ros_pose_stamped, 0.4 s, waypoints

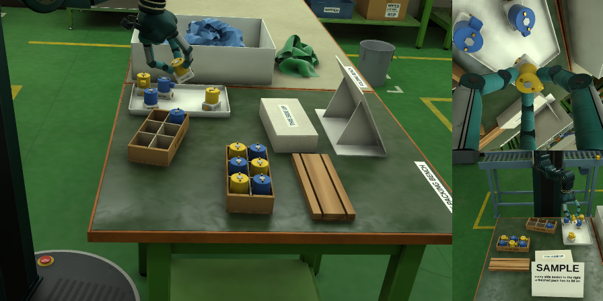R 307 230 122, 36 36 -86, 68 53 51, 28, tips 0 -23 152, 20 11 152, -19 11 152. Base. Camera 570 -986 586, -9 87 -49, 99 14 7
pose: {position: {x: 0.3074, y: 0.2298, z: 0.1222}, orientation: {x: 0.415, y: 0.870, z: 0.250, w: 0.088}}
gripper: {position: 0.0281}
thumb: {thumb_x: 0.0000, thumb_y: -0.0225, thumb_z: 0.1520}
index: {index_x: 0.0196, index_y: 0.0113, index_z: 0.1519}
middle: {middle_x: -0.0189, middle_y: 0.0109, middle_z: 0.1522}
base: {forward: 0.0000, left: 0.0000, turn_left: 0.000}

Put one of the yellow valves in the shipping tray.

pose: {position: {x: 0.2992, y: 0.1983, z: 0.1226}, orientation: {x: 0.214, y: 0.944, z: 0.205, w: 0.146}}
gripper: {position: 0.0132}
thumb: {thumb_x: 0.0000, thumb_y: -0.0104, thumb_z: 0.1468}
index: {index_x: 0.0006, index_y: 0.0053, index_z: 0.1439}
middle: {middle_x: -0.0030, middle_y: 0.0039, middle_z: 0.1443}
